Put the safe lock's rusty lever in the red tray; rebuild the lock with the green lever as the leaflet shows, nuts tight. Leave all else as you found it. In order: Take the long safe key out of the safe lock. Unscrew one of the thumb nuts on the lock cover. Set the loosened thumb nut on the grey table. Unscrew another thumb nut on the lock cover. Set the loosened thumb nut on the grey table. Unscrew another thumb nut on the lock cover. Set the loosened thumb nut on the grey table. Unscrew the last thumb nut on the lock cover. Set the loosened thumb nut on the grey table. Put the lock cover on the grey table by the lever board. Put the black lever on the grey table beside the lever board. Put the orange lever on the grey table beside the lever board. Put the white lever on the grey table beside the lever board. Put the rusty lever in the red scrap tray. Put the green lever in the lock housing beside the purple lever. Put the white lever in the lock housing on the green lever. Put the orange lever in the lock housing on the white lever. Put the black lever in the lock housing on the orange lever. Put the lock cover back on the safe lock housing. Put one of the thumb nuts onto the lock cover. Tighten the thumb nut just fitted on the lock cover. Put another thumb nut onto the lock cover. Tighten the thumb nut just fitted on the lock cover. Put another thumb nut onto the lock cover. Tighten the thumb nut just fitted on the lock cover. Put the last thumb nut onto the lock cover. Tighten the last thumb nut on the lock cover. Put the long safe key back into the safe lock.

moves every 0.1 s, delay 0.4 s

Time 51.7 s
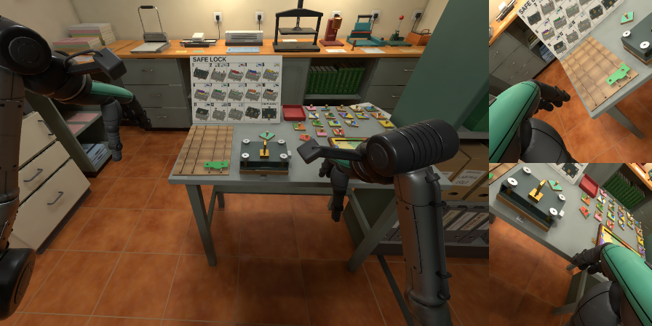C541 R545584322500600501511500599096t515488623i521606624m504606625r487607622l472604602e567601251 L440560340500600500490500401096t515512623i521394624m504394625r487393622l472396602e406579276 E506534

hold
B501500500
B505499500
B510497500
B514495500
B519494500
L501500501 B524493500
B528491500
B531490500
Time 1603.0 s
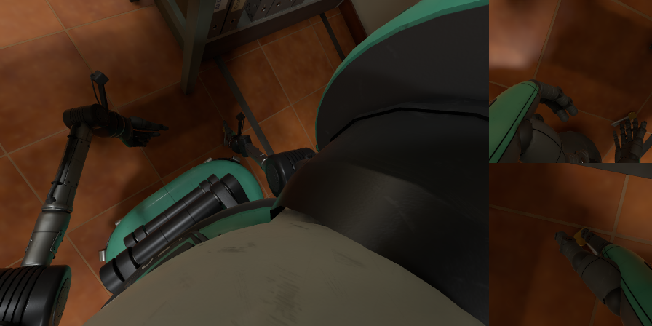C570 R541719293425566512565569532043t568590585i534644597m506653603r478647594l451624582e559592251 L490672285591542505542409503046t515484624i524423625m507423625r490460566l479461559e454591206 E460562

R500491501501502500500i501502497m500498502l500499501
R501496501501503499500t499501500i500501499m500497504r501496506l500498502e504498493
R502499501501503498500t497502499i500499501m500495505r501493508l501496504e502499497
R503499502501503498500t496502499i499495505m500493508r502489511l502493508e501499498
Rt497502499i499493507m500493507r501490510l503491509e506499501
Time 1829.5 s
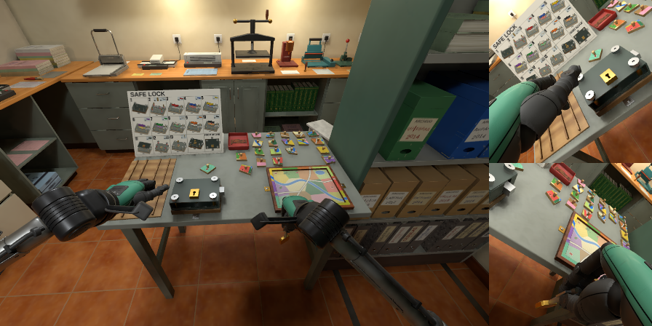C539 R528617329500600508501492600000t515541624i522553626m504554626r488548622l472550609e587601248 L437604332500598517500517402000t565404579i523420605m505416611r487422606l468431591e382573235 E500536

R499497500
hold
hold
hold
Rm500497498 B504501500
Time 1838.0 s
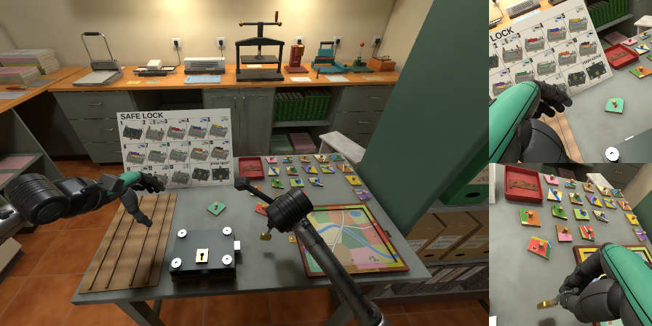C539 R518618331475597505550508586000t514542624i520553626m504554625r488547622l472549609e568607249 L445599332540591511502511401080t515500624i521405625m504406625r488406622l472404607e384577231 E500536

R502489500500500510500 L509501500498501485500t500495500i500505500m500505500r500505500l500505501
R502489501500500510500e507499499 L509501500498501486500t500496500i500505500m500505500r500505500l500504500
R502490501500500510500e508498500 L508501501498501486500t500496500i500505500m500505500r500505500l500504500
R502491501500500509500 L509501501498501486500t500496500i500505500m500505500r500505500l500503500
R501491500500500509500 L508502501498501487500t500496500i500505500m500504500r500504500l500504500
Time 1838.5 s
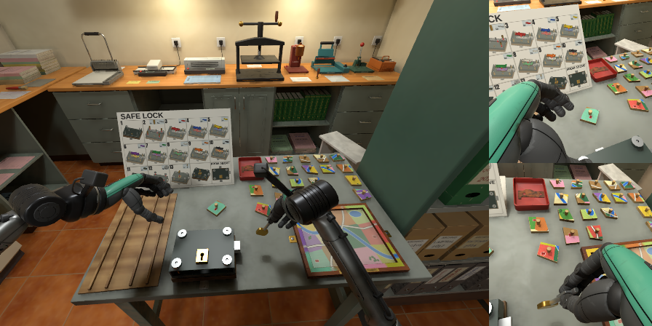C539 R518612332457590505548518586000t514542624i520553626m504554625r488547622l472549609e568607246 L451599332563577507503506400064t515493624i521413625m504414625r488414622l472413610e387581228 E500536

R501491500500500509500 L507502500499501488500t500496500i500505500m500505500r500505500l500504500
R501492500500500508500e502500498 L507501500499501489500t500496500i500505500
R501493500500500507500e506499499 L507501499499500490500t500496500i500505500m500504500r500504500l500503500
R502494500500500506500e505499499 L507501500499500492500t500496500l500503500
R502495500500500505500 L506501500499501493500t500498500m500501500r500503500l500504500
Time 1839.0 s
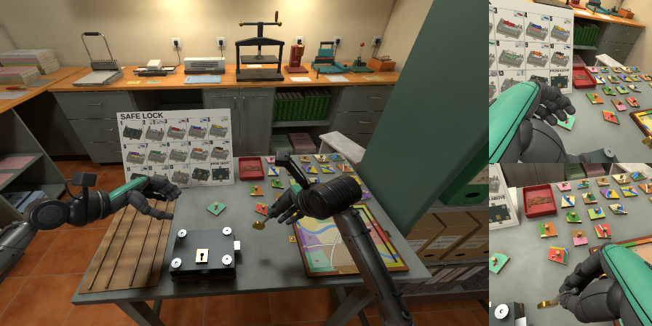C539 R519607332442581505544526586000t514542624i520553626m504554625r488547622l472549609e569607244 L456599332580560503502502400050t515486624i521421625m504422625r488421622l472419610e391587227 E500536

R501496500500500505500i500488495 L505501500499501493500t500493499i500504499m500502499
R501497500500500504500 L503501500499500494500t499500500i500501500m500501500r500501500
L502500500499500497500t500495500i500503500m500502500
Lt500500501i500499500m500500501
R500499500
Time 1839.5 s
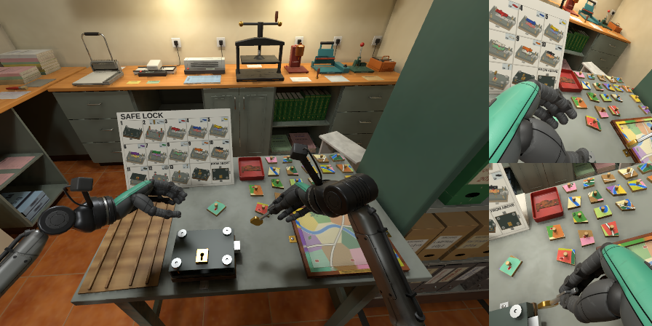C539 R519603332433574505541531586000t514542624i520553626m504554625r488547622l472549609e571607243 L460599332589546501501500400040t515481624i521427625m504426625r488427622l472424610e396591226 E500536

Lt500501500
hold
R500499500500500501500 L502500500500500499500
R501499499500500503500 L505501500500500498500m500501500
R501499499500500504500 L508501500501500497500
R501499499500500504500 L509501499501500497500
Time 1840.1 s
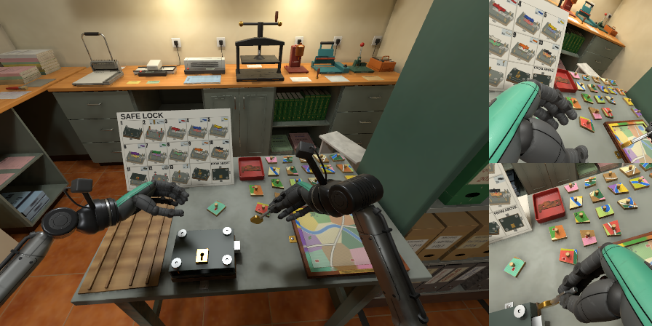C539 R519603332431573505540532586000t514542624i522552626m504553625r488547622l472549609e571607243 L461599332591542500500499400036t515478625i521428625m504427626r488427622l472425610e396592226 E500536

R502499500500500505500 L511502499500500496500
R502498499500500506500 L512503500500500495500
R502498499500500506500e503500495 L514503501501500495500
R502498500500500507500e506499496 L515502500501500495500i500501501r500501500l500501500
R502498500500500507500e504500495 L516502500501499494500
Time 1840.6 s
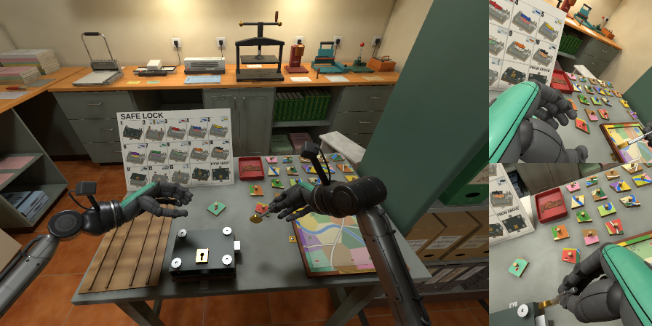C539 R519602332428569505538534586000t514542624i522552626m504553625r488547622l472549609e570608241 L464600332592538500500500400036t515478624i521428625m504428626r488427622l472425610e399594226 E500536

R502498500500500508500e500501494 L517503500501499493500t500499500i500501500m500501500
R502498500500500508500t505514495m500497499 L518504500500500493500
R502498500500500508500 L517503501501500494500
R502498500500500508500e501500493 L517503501501500494500
R502499500500500508500e505499494 L517504500501500494500m500501500r500501500l500501500
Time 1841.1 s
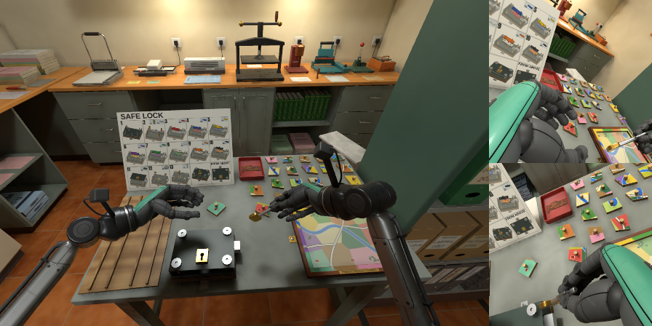C539 R520601332420560505534539586000t514542624i522552626m504553625r488547622l472549609e571608238 L472601332596529501501501400035t515478624i521428626m504428626r488428622l472426610e406599226 E500536

R502498500500500508500 L518504500501500493500
R502498499500500508500 L518503500500499493500t500499500
R502498499500500508500 L517502501500499494500i500501500
R501498500500500507500 L516502500501500495500
R501498500500500506500e502500496 L515502501501500495500
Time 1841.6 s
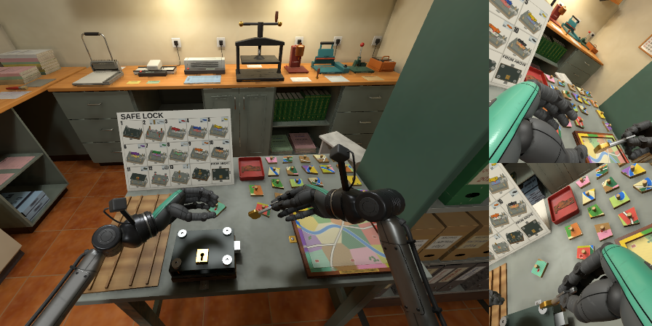C539 R521600332412547505528543586000t515542624i522552626m504553625r488547622l472549609e572608235 L481603333598517501501503400034t515478624i521429625m504429626r488429622l472426610e414603226 E500536

R502498500500500506500e506499496 L514503501500500495500
R502499500500500505500e504499496 L513503500500500496500
R501499500500500505500e500500497 L511502500501500496500
R501499500500500504500i498487495 L508502500501499497500
R500499500500500503500 L506501500500499498500
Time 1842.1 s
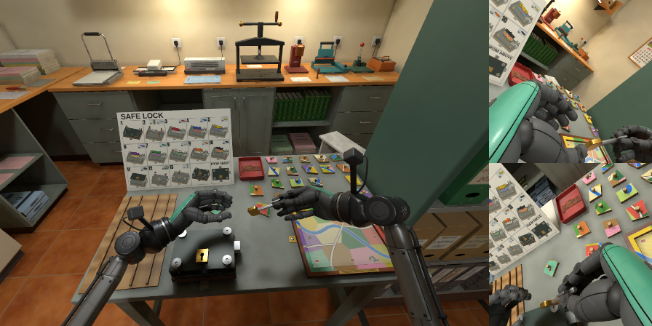C539 R521598332407536504522547586000t515542624i522552626m504553625r488547622l472549609e572608233 L490604333600507502502504400032t515477624i521430625m504430626r488429622l472427610e423607227 E500536

R500499500 L504501500500500499500
L501500500
hold
hold
L502500499501500499500
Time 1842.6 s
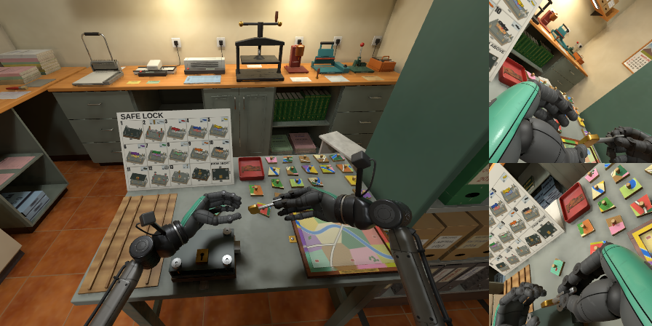C539 R521598332404529504518548586000t515542624i523552626m504553625r488547622l472549609e572609232 L495605333600501503503504400032t515477624i521430625m504430626r488429622l472427610e427608226 E500536

L505501499502500498500
L507501499503499498500
L509501499503499498500t500498500i500502500m500502500r500502500l501502500
L511501499503499499500t500495499m500502499e508501500
L512500499503500499500t500498500m500503500r500502500e503501502
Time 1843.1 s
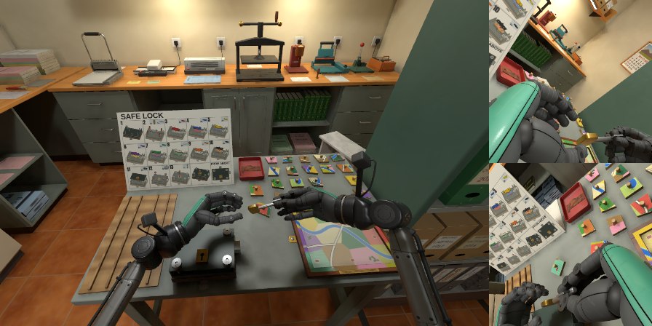C539 R522598332404529504518548586000t515542624i523552626m504553625r488547622l472549609e572609232 L496605333600499502502506400032t515477624i521430625m504430626r488429622l472427610e429609226 E500536

L512499500t500498500m500501500r500502500l500502500e500500504
L511499500t500494499i500503500m500502500r500503500l500504500e499500504
L509499500t499500500i500501500m500501500e497499504
L507500500t500497499i500502499m500502499r500503500l500503500e496500504
Rt506514495i497487494 L506500501t500501501i500502500m500502500e498500503
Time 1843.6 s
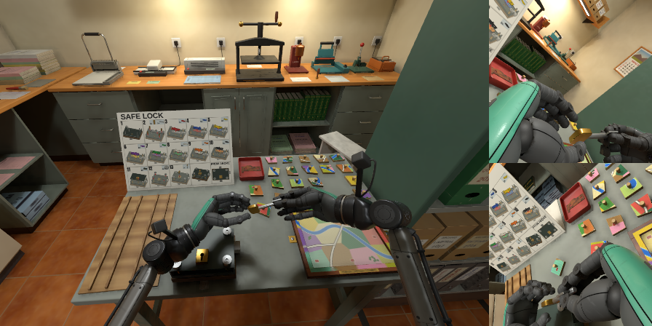C539 R522598332404529504518548586000t515542624i523552626m504552625r488547622l472549609e572609232 L502605333600497503504511401027t515474624i521432625m504432625r488431622l473429610e433609227 E500536

L504500501t500498500i500501500m500501500e501500502
L503500500t501493499i500503500m500501500e501500501
Lt500499500i500501500m500501500e501500500
L501500500t500498500i500501500
Lt499504501
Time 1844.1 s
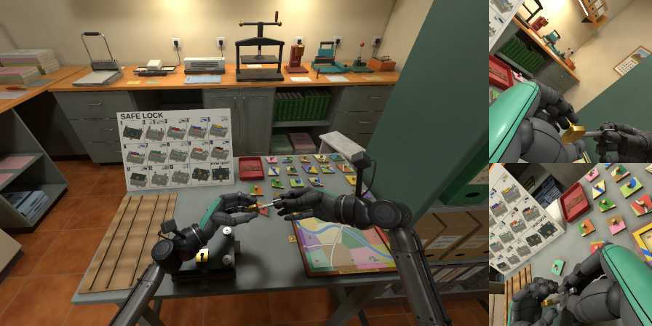C539 R522598332404529504518548586000t515542624i521553626m504552624r488547622l472549609e572609232 L505605333600497503504511401021t515471624i521435625m504435625r488435622l473433610e432609228 E500536

hold
hold
L499498499t500501500
Ri499487495m500499500 L499497498t500497500i500501500m500502500r500503500l500504500
L499498498t500495500i500503500m500505500r500505500l500506500
Lt500495500i500503500r500505500l500506500
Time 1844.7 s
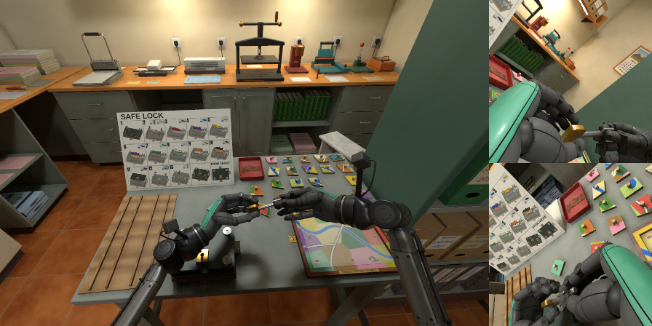C539 R522598332404529504518548586000t515542624i521553626m504552624r488547622l472549609e572609232 L506605333600497503504511401019t515470624i521436625m504436625r488435622l473433610e432609228 E500536

Lt500495500i500504500m500505500r500505500l500506500
Lt500496500i500504500m500505500r500505500l500506500
Lt500496500i500504500m500505500r500505500l500506500
Lt500495500i500504500m500505500r500505500l500505499
Lt500500499i500504500m500500499r500505500
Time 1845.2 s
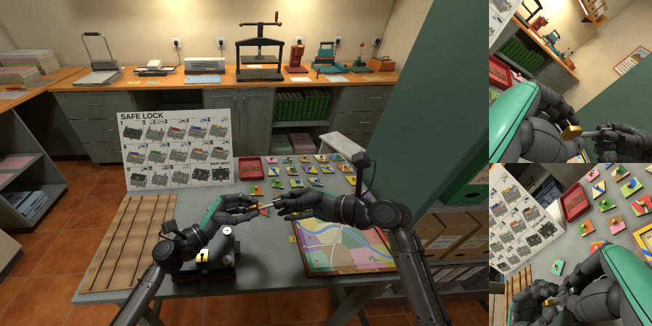C539 R522598332404529504518548586000t515542624i521553626m504552625r488547622l472549609e572609232 L506605333600497503504511401011t515466624i521439625m504440625r488440622l472439610e432609228 E500536

Lt500496499i500501500m500501499r500503500l500501500
Lt501491497i500502499m500502499
Lt501487496i500503498m500503499
Li500504498
Li500505498m500504498r500502499
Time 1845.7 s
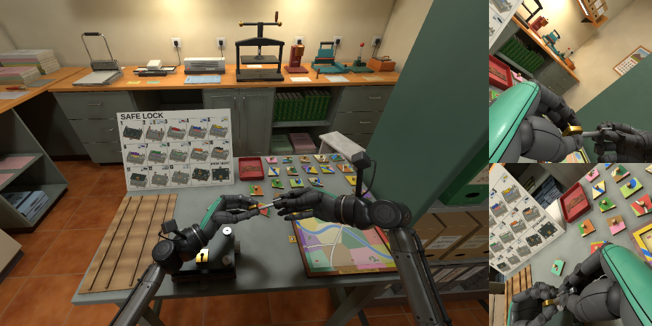C539 R522598332404529504518548586000t515542624i521553626m504552625r488547622l472549609e572609232 L506605333600497503504511401006t515465625i521443626m504444625r488448622l472447609e432609228 E500536

Lt500490497
hold
Rt504513495
hold
Rt504514495i498486494 Lt500488496i500506498
Ri498485494 Lt501483494i499509497m501505498r501502499
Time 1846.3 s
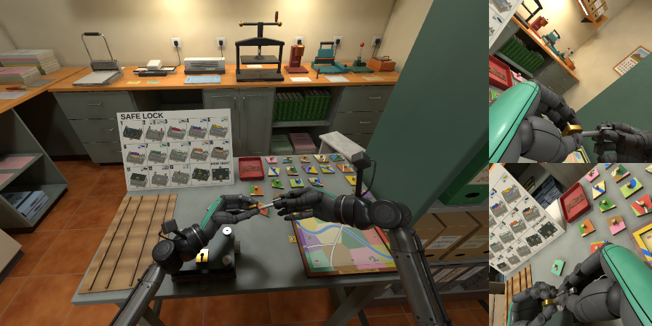C539 R522598332404529504518548586000t515542624i521553626m504552625r488547622l472549609e572609232 L506605333600497503503511401004t515462624i521443625m504445625r487448622l472447609e432609228 E500536

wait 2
Rt504511496i500489496 Lm500506498r500502499
Rt501504499i500496499
Rt500499500i500501500m500501500r500501500
Rt500499500m500502500r500502500l500502500
Rt500498500i499502500m500503500r500503500l500503500
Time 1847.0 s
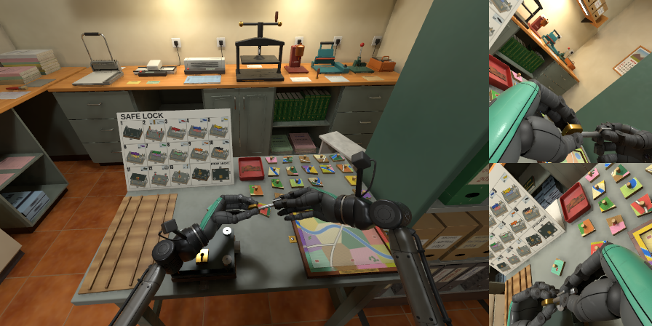C539 R522598332404529504518548586000t515543624i520554626m504552625r488547622l472549609e572609232 L506605333600497503503511401003t516462624i520443625m504445625r488448622l472447609e432609228 E500536

Rt500497500i499502500m500503500r500503500l500504500
Rt500494500i499506499m500506500r500507500l500506500
Rt500491500i500508498m500511500r500512500l500511500
Ri501508497m501511500r500510500l500509500
Rm501509501r500507500l500507500
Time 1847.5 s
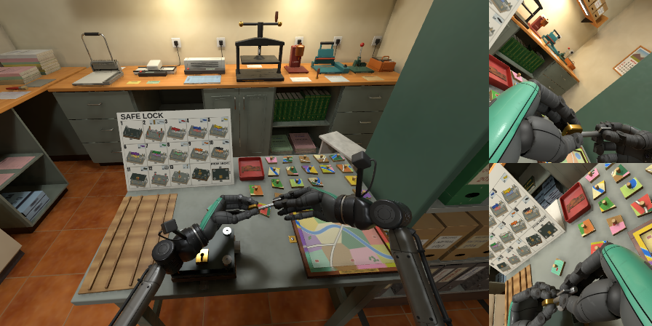C539 R522598332404529504518548586000t515541624i520557627m503554625r488550622l472551609e572609232 L506605333600497503504511401003t516462624i520443625m504445625r488449621l472447609e432609228 E500536

Ri501501499l500504500 Lt499483493i500510496r500499500
Ri500498501m500498501
Ri500497501m500496500
Ri500497501m500496500
hold
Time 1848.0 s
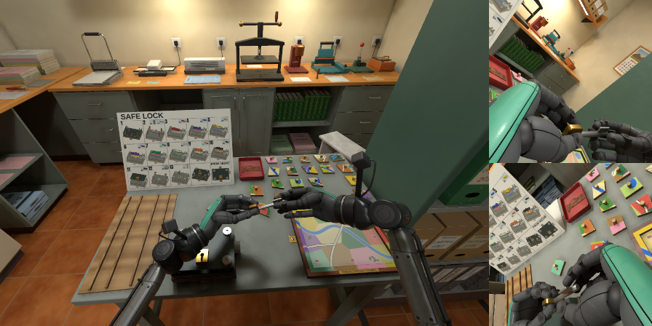C539 R521598332404529504518548586020t515531624i521566624m504567625r488562621l472563609e572609232 L506605333600497503504511401003t516462624i520443625m504446625r488450621l472447609e432609228 E500536

R501499500t500497500i500502500m500502500r500503500l500503500
R507497499
R514495499t500497500r500503500l500503500
R518493499t500495500i500504500m500504500r500505500l500505500
R521492499t500497500i500503500m500503500r500503500l500503500
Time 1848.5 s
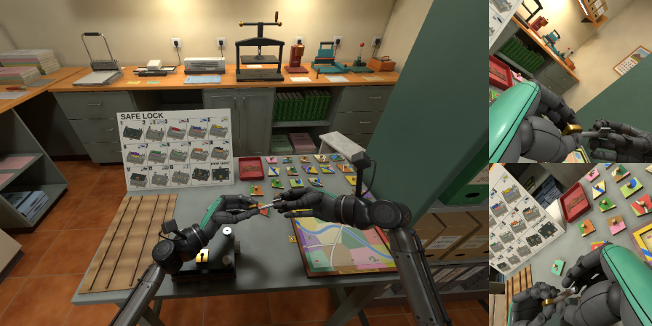C539 R522598332404529504518548586018t515530624i521564625m504564625r488564621l472566609e572609232 L506605333600497503504511401003t515462624i520443625m504445625r488448621l472447609e432609228 E500536

R525493495500500497500t500495500i500505500m500505500r500505500l501505500
R529494491500500494500t500498500i500502500m500502500r500502500l501502500
R535494486500500492500t500493500i500506500m500506500r500506500l500506500 Lt499484494i500509497m501506497
R541494484500500491500t500498500i500502500m500502500r500502500l500502500
R540494485500500491500t500493500i500507500m500507500r500506500l500507500
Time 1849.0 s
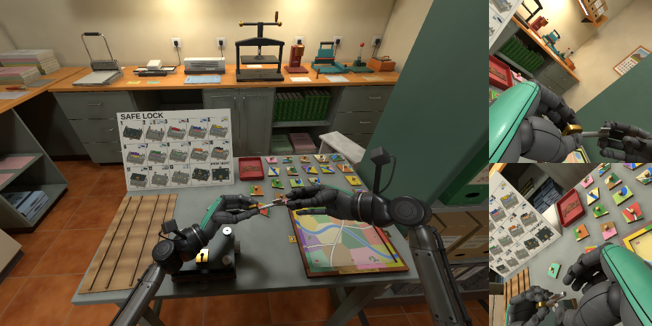C539 R532595331405530505519548586029t515525624i521569625m504569625r488570622l472572609e577607231 L506605333600497503504511401003t515462624i520443625m504445625r488448621l472447609e432609228 E500536

R535495487500499492500t501498500i500502500m500502500r500502500l500502500
R527496491500499494500t501494500i500505500m500505500r500505500l500505500
R519497494500500496500
R510499497t500497500
hold
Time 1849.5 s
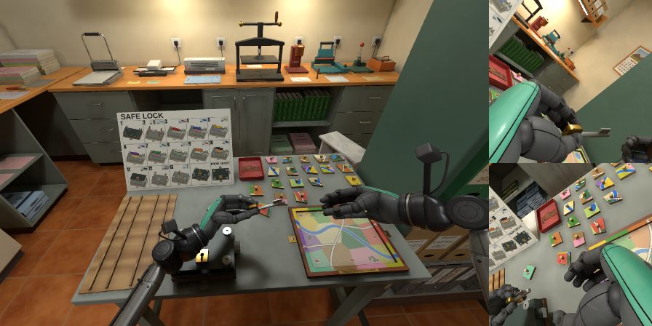C539 R551592324410544505527544586043t515518624i521576625m504576625r488576622l473579610e587603227 L506605333600497503503511401003t515462624i521443625m505445625r488448621l472447609e431609228 E500536

hold
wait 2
L500499499501500502500
L499498499501500505500
L499498499500500507500
L499498500500500508500m500507496
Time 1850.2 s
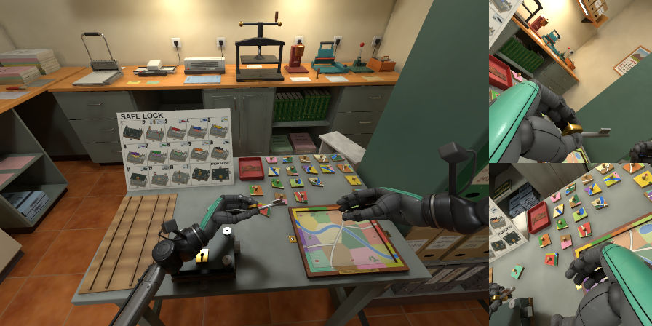C539 R557592322412547505528543586050t515514624i521579625m504579625r487579622l472582610e589602225 L506605333600497503504511401003t515462624i521443625m505445625r488448621l472447609e432609228 E500536

L500498500501501509500
L499497499501501509500e474491512
L499497499500501510500e474490512
L498497499500501510500e479491511
R500499500 L500496499501501511500e485493510
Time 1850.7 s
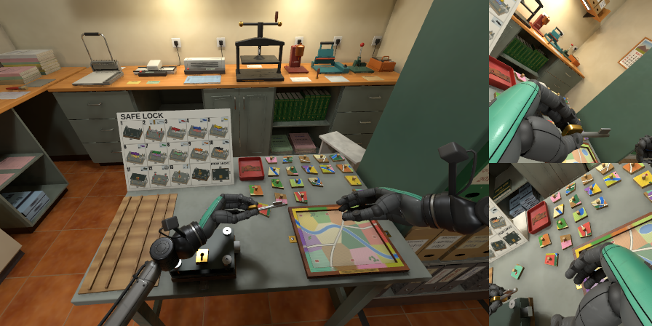C539 R557592322412547505528543586050t515514624i521579625m504579625r487579622l472582610e590602225 L505604333600508503502512401003t515462624i521443625m504445625r488448621l472447609e423607231 E500536

L500497499501501511500
L500497500501501512500
L500497500501502513500
L500496499501502513500
L500496499501502513500
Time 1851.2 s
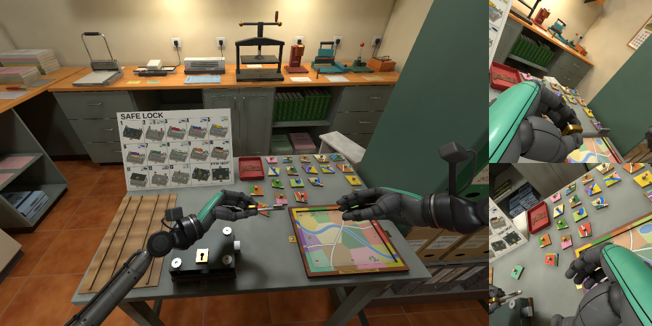C539 R557592322412547505528543586050t515514624i521579625m504579625r487579622l472582610e590602225 L505604332596526501498513401003t515462624i521443625m504445625r488448621l472447609e414603236 E500536

L500496499501503514500
L500496499502503514500
L500496499502503514500
L501496499502503515500
L501496499502504515500
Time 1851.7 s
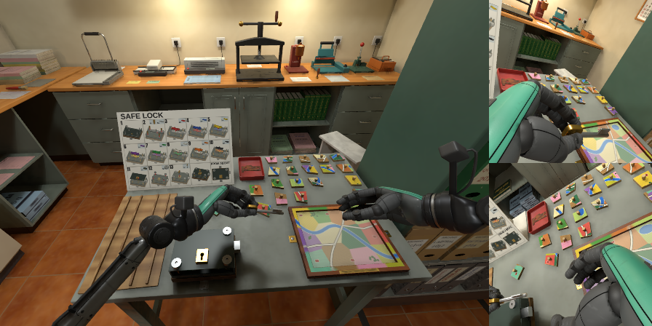C539 R557592322412547505528543586050t515514624i521579625m504579625r487579622l472582610e590602225 L504603332588548499492513401003t515462624i521443625m504445625r488448621l472447609e414602240 E500536

L500496500502504515500
L500496499502504515500
L500496499503504515500
L501497499503505515500
L501497499502506516500
